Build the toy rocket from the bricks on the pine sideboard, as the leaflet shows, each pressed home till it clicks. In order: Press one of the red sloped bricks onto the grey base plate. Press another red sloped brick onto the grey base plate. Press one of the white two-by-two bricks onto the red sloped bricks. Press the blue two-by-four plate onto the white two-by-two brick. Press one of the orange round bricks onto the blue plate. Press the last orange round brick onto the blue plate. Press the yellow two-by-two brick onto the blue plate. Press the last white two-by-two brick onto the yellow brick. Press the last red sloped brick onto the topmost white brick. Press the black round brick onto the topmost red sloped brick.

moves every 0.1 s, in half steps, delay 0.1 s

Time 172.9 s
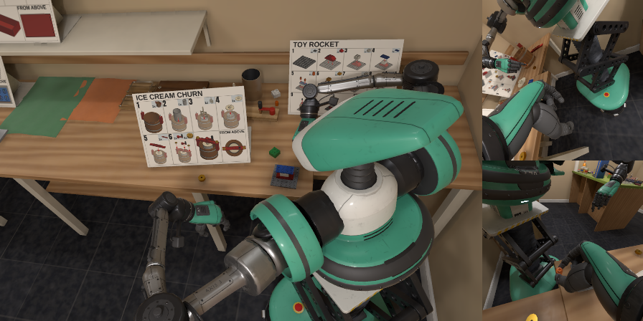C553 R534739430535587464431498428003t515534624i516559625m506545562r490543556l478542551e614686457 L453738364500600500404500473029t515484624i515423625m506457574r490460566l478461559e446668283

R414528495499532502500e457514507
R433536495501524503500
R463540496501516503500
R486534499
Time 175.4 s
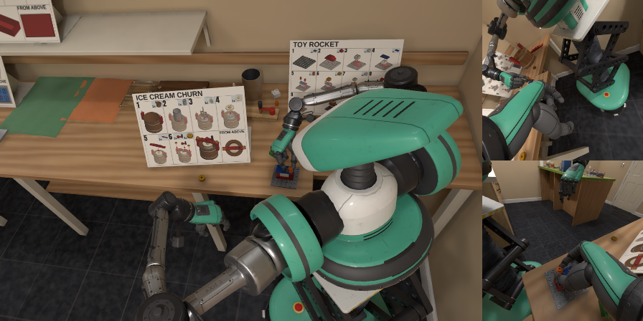C553 R514750428523587456415496448002t517535624i516559625m506545562r490543556l478542551e603691459 L453738364500600500404500473029t515484624i515423625m506457574r490460566l478461559e446668283

R503504503
R499504504
R497504503
Rt499518493i503480492
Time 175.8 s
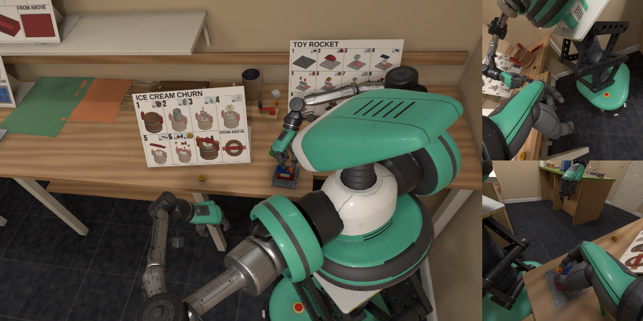C553 R514750428523587456415496448002t517535624i516560625m506545562r490543556l478542551e603692459 L453738364500600500404500473029t515484624i515423625m506457574r490460566l478461559e446668283

R501506498
hold
R503508499
hold
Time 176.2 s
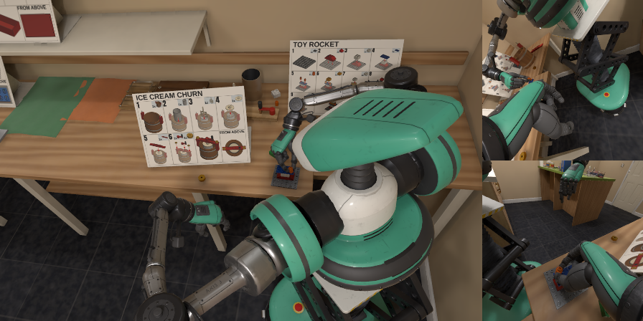C553 R514750428523587456415496448002t518535624i515560625m506545562r490543556l478542551e603692459 L453738364500600500404500473029t515484624i515423625m506457574r490460566l478461559e446668283

hold
R503506499t497517494i504480492
R501502498
hold
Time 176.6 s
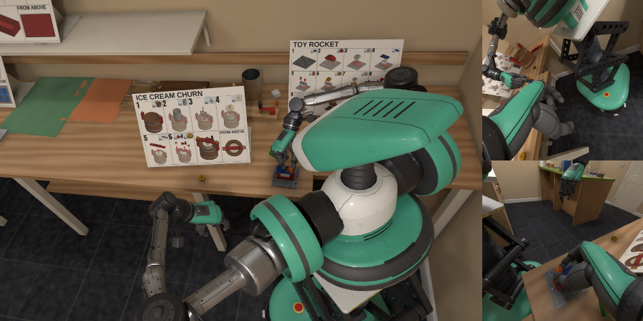C553 R514750428523587456415496448002t518535624i516560625m506545562r490543556l478542551e603692459 L453738364500600500404500473029t515484624i515423625m506457574r490460566l478461559e446668283

R500504500
hold
hold
R500500500
